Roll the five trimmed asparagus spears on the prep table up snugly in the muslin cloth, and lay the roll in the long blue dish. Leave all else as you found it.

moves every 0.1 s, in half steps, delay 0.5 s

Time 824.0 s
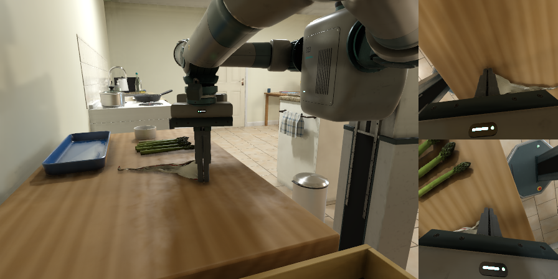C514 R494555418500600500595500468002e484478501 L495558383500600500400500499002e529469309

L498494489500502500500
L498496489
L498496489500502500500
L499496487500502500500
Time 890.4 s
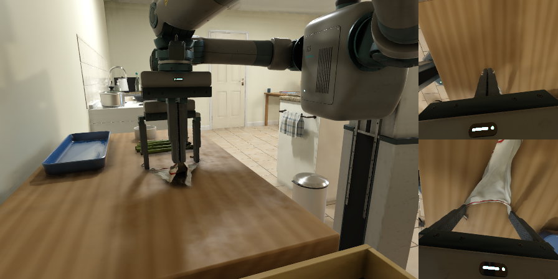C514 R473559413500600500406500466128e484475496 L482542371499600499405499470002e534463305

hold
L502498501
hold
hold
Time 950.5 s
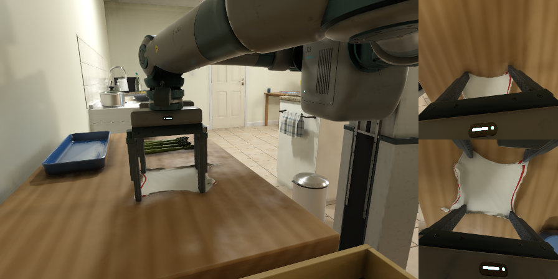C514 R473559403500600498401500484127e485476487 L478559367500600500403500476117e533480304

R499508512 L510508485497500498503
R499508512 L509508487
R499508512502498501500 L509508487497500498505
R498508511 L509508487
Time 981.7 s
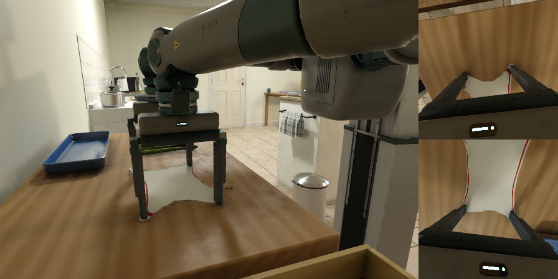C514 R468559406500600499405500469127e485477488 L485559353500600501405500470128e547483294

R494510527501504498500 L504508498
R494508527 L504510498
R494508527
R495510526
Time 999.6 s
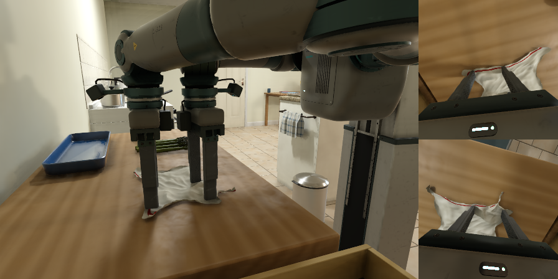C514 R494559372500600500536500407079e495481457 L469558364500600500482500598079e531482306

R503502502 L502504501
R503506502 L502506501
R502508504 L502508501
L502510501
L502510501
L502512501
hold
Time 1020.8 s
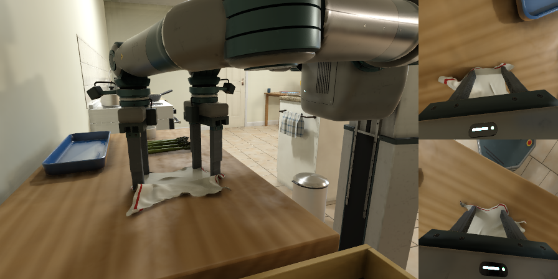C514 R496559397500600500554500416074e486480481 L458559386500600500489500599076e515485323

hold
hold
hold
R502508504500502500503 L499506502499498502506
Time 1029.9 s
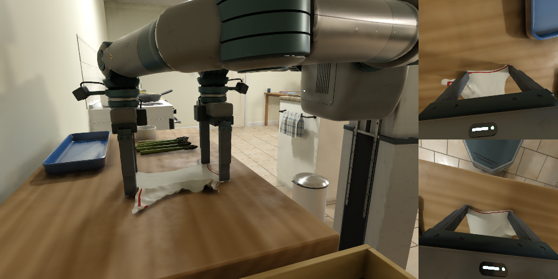C514 R501559400500600500534500406119e486480482 L453559385500600500475500597118e514486325

R504506498500502500503 L501508496498498499504
hold
R504508498 L502508497
hold
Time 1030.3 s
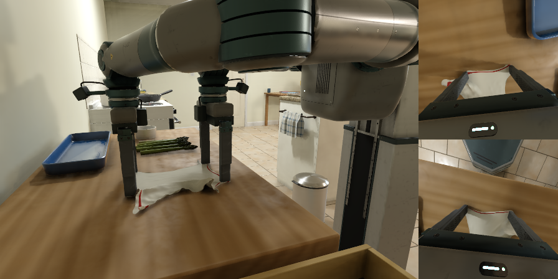C514 R501559399500600500534500406125e486480482 L453559384500600500475500597124e514486325

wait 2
R503496499 L502498497
R502488501 L502488497
R502480501 L503480499
R502476501500502500496 L503474502497498501495
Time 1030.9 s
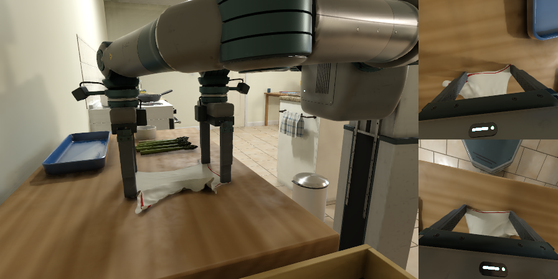C514 R502559399500600500533500406127e486480481 L453559384500600500474500597128e514486325

R502478504500514500500 L504476501499488502500
R500484507500526500497 L507482497500474500496
R493490510498534499500 L508490488500466500500
R488492511498538499496 L509492482500462500495
R483494515500540500500 L514492476500460500500
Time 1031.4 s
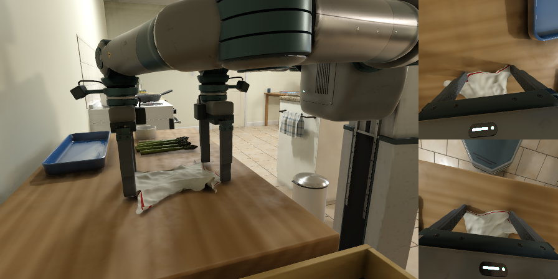C514 R501557398500600500533500406128e486479481 L453558383500600500474500596128e514485325

R479494520500540500496 L516490472500460500496
R478494522500540500500 L519492467500460500500
R476494522500540500496 L521492466500460500495e519494474
R476496522500540500500 L523494465500460500500
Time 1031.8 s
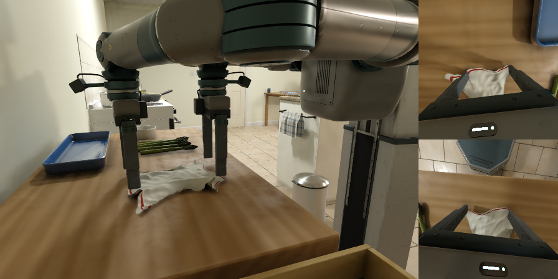C514 R501555399500600500519500402116e486477481 L454555382500600499460501592113e515484324

R474498521500540500496 L523494465500462500495
R476498518500540500500 L522496467500462500500
R476498515500540500496 L522496471498462499495
R476498511499540502500 L521498476498460499500
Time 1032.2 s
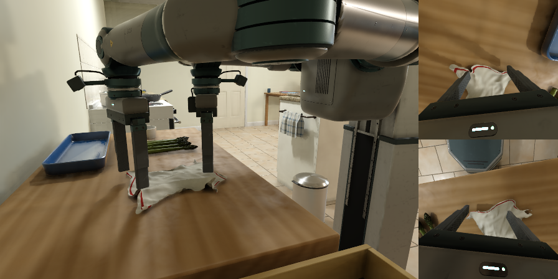C514 R497554402501600500495500400108e486477485 L456554377500600500440500580104e518484320

R476498508499540502496 L519498482500460500496
R477498502500538500500 L521498487503458499500
R479498498500538500496 L520498492507456500496
R480498494500538500500 L521498497509454501500
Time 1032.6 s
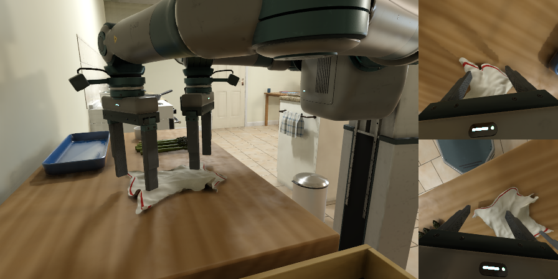C514 R493554405501600500472500404100e485476488 L460553371500600500423500564094e522483314

R479500496500538500496 L524498499509454501496e521506480
R477500494500536500500 L528498502510454499500e526504476
R477500494500536500496 L531500504510454499496e524506478
R477500494499538502500 L533502505510454499500e529506474
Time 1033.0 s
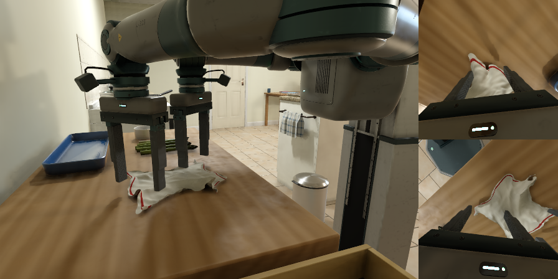C514 R488554406501600500450500413092e485476490 L463553368500600501410500544086e526483311

R478502493499538502496 L533502508510454499496
R478502493499538502500 L536502507510454499500
R478504490500536500496 L538502511512454501496
R476504489500536500500 L541504511512454501500
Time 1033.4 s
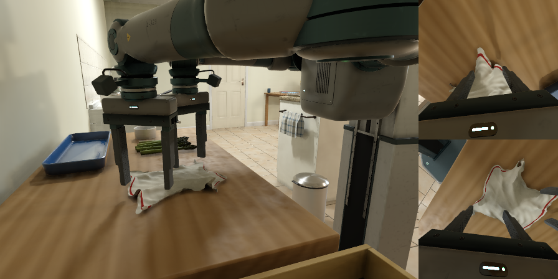C514 R484554404501600500433501426084e485476489 L467553367499600506402498518078e530484307

R474506488502536501497 L542504513512454501496
R474506485502538501500 L542504513510454499500
R476506486500536500500 L539502514510456499500
R483504489499526502500 L529502510508470498500
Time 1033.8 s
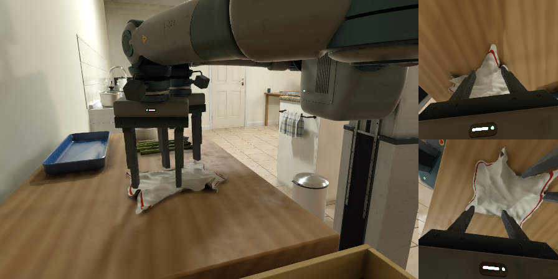C514 R480554403501600500418500443076e485477488 L472554368496599511401497490070e535485302

L517500507506484499500
hold
hold
hold
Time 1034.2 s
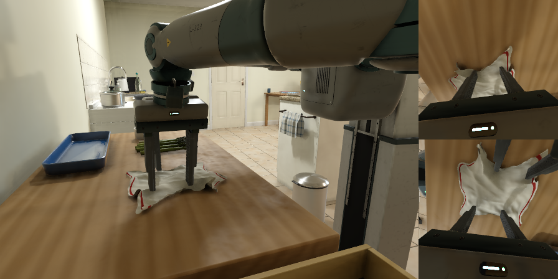C514 R476556400501600500407501462074e486478484 L479555370492598516407498463067e542487298

R502502504500498500504 L502500504500500500505
R502504501 L504502505500498500504
R502508501500496500500 L503504507
R503508499500496500500 L502504508
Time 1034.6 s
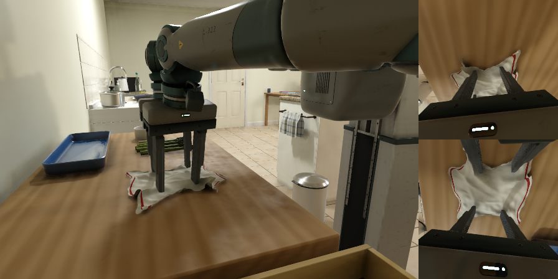C514 R474556399500600500404500470074e486478482 L482555371491598518411500454067e545488296

R503510502500496500500 L502504508499498502500
R503510502500496500500 L502504508
L503504507500498500505
R502502501 L502502504
L502500501500500500497
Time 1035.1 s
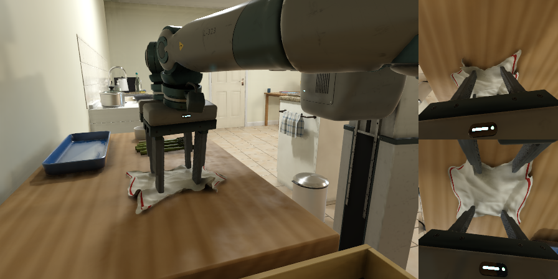C514 R474557399500600500405500469078e486479482 L482556371491598518412500453071e545488296

L502498501
hold
hold
hold
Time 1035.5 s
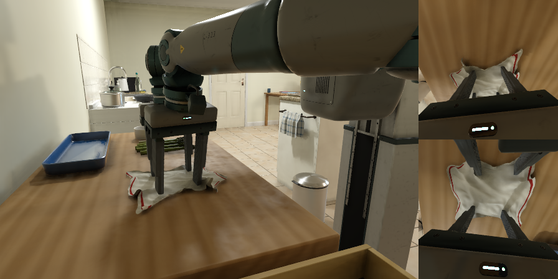C514 R474559399500600500406500467078e486480482 L482557372490598518412500453076e544488296

hold
L501500503
R502504501 L501502503
L501506503
R502506501 L501508503
L499510504
L499510504
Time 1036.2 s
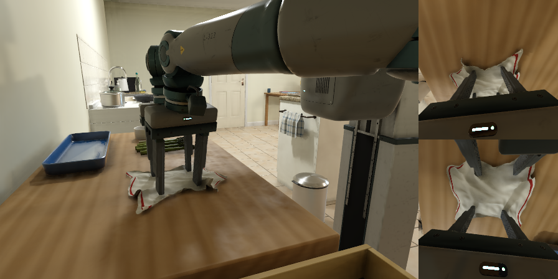C514 R474559398500600500406500467078e486480482 L482557372490598518412500453073e544489296

L499510504
hold
R502508501 L501508503
L501506503
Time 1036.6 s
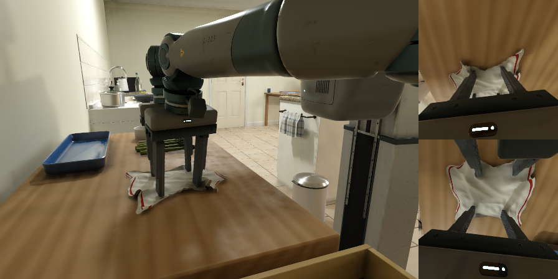C514 R474559398500600500406500467078e486480482 L482558372490598518412500453073e544489296

hold
R502506501
hold
hold
R502506501498500499505 L502506501500500500503
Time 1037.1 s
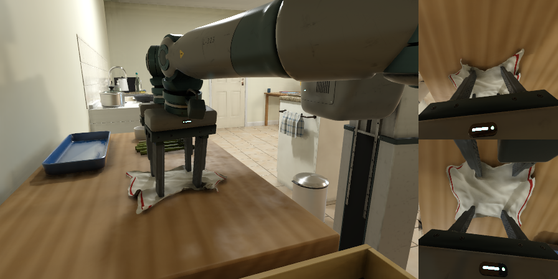C514 R474559398500600500406500467078e486480482 L482558373490598518412500453073e544489297

L502506497497502498500
R503506502500500500500 L503506492494504498503
R502506504500500500497 L505508489492504497500
L506508487492504497503
L507508486492504497500
R502508504500500500503 L506508487492504497500
L506508492
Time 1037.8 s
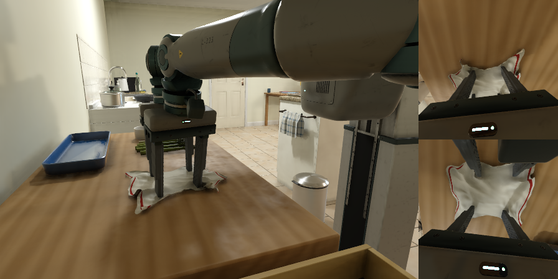C514 R474559398500600500406500467082e486480482 L482558372491598517412500453078e543489297

hold
hold
hold
hold
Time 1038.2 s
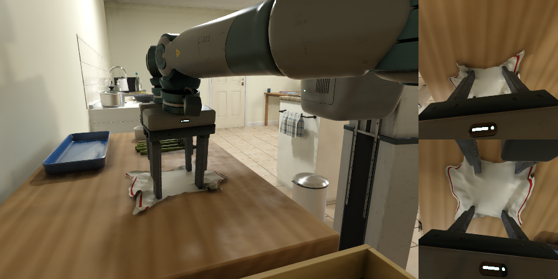C514 R474559398500600500406500467079e486480482 L482559371493599514411500455081e542489297

hold
hold
R501506503500500500503 L503508495498502499503
L506508492497502498500
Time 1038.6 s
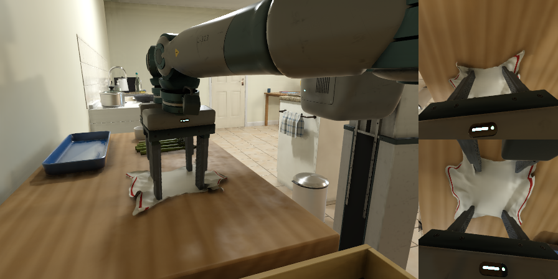C514 R474559398500600500406500467082e486480482 L482559370494599512410500456081e542489298

R501506503500500500503 L506508487493504496504
R502508504 L507510486492504494500
L507510486492504494503
L507508486492504494500
L506508487493504496500
L507508490
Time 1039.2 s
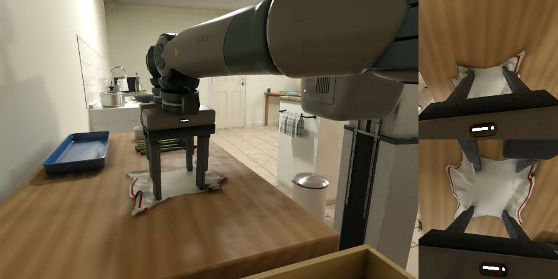C514 R474559398500600500406500467084e486480482 L482559370494599512410500457083e542489298

R502506504501500498505 L506508494
hold
hold
R499506504500500500497
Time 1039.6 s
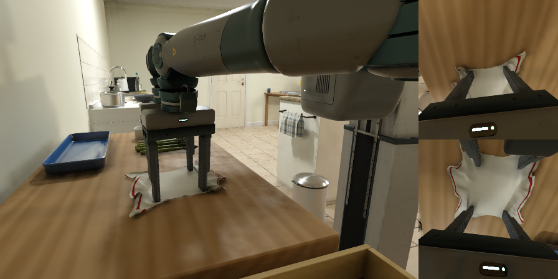C514 R474559399500600499406500467086e486480482 L483559368496600508409500459088e541488298

hold
hold
hold
hold
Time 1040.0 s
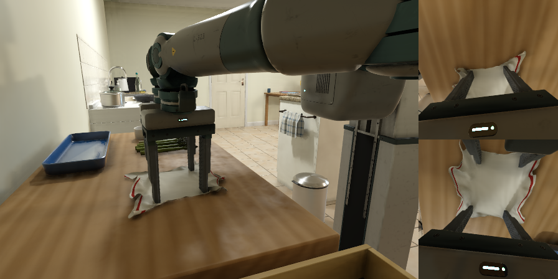C514 R474559399500600500406500467090e486480482 L483559367497600507408500460088e541488298

L504508498498500499504
R499508504500502500505 L506508494495502497500
R498508503500502500504 L507508490493502496506
L508508488492502497500
L507508486492502497504
R498506503 L508508484492502497500
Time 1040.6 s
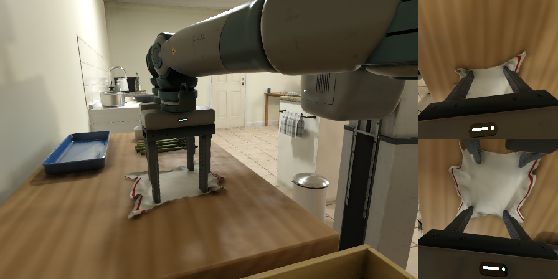C514 R474559399500600499406500467088e486480482 L483559366497600506408500460088e541488298

L508508488492502497500
R498508503500500500505
hold
R499508504501500498497
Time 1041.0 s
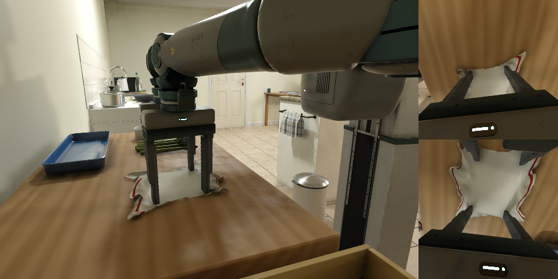C514 R474559399500600499405500467091e486480482 L484559365498600503408500461097e540487299

hold
hold
hold
hold
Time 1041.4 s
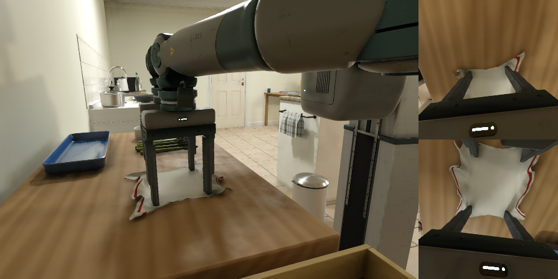C514 R474559399500600499405500467096e486480482 L484559364500600500407500462097e540487299

hold
R501508506500502500504 L503506495498502499504
L506508492
R502508504500500500504 L505508489498502499504
R502506504 L506508487
R502506504502500501504 L506508487498502499504
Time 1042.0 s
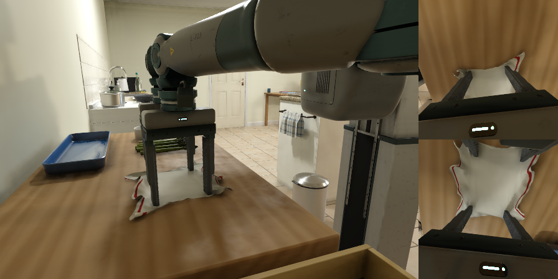C514 R474559399500600499406500467093e486480482 L484559364500600500407500462097e539487299

R502508504 L507506486
L508508488
hold
hold
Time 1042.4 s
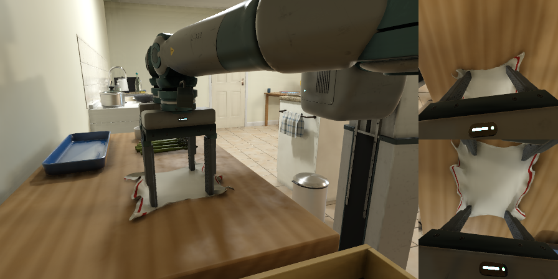C514 R474559399500600499405500468098e486480483 L485559363500600500407500463104e540487299

hold
hold
R502506504500500500504 L505508496498500499504
L506508492
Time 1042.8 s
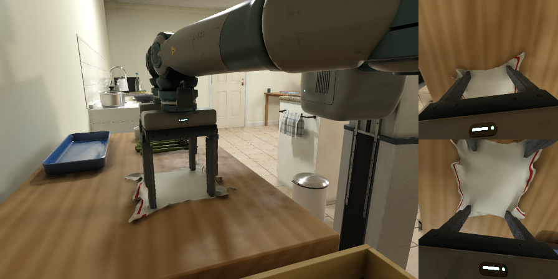C514 R474559399500600500405500468102e486480482 L485559361500600500407500464107e541487298

R502508504500502500503 L508508488498500499506
L507508486
R502508504500500500504 L509508487498500499505
L507508486
hold
R502506504 L506508492
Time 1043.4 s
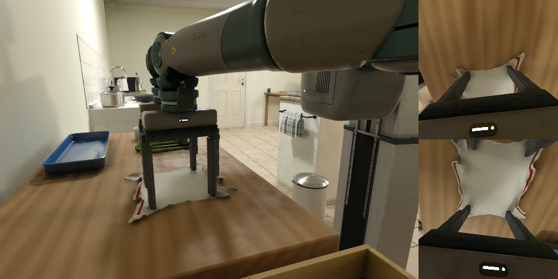C514 R474559399500600500405500468105e486480482 L485559361500600500407500464110e542487298

hold
hold
hold
R502506504500500500504 L506508494498500499504
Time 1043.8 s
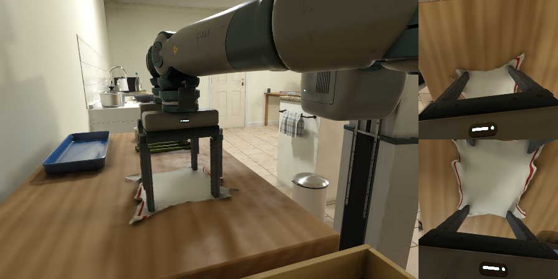C514 R474559399500600500405500468110e486480483 L486559359500600500407500464117e543487297

R502508504 L507506490
R502508504500500500504 L509508487498502499506
L509508487
R502506504501502498504 L509508487498502499504
L509508487
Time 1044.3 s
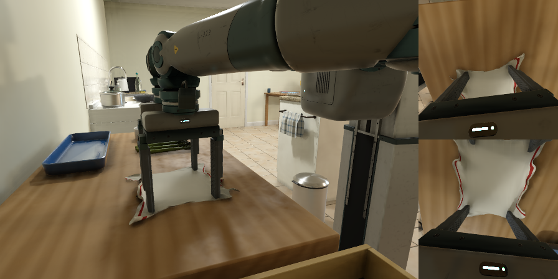C514 R474559399500600499405500468110e486480483 L486559359500600500407500464117e544487296

R502508504 L509508487
hold
hold
hold
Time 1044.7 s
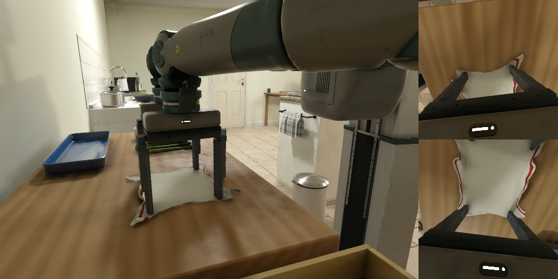C514 R474559399500600499405500468116e486480483 L487559358500600500406500465124e545487296

hold
hold
R502508504500500500505 L504508493
L506508492
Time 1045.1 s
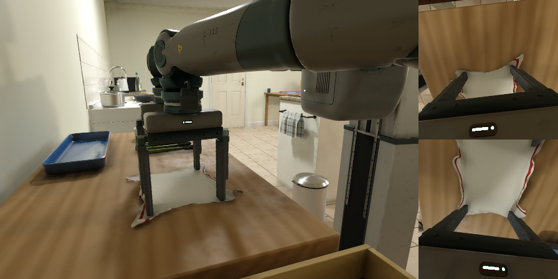C514 R474559399500600499405500468120e486480483 L487559356500600500406500466127e546487295

R501508506500500500503 L506508487498502499500
L507508486
R501506506502502501505 L507506486
L507508486
R499508504 L506508487
R499508504500500500500
hold
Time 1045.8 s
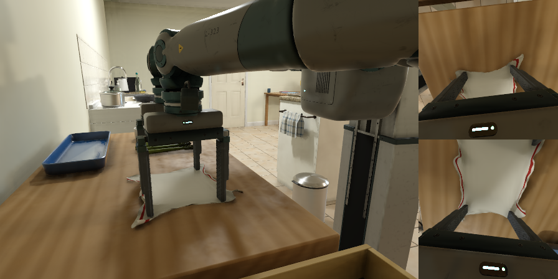C514 R475559399500600499405500468120e486480483 L487559355500600500406500466127e547487295

hold
hold
hold
hold
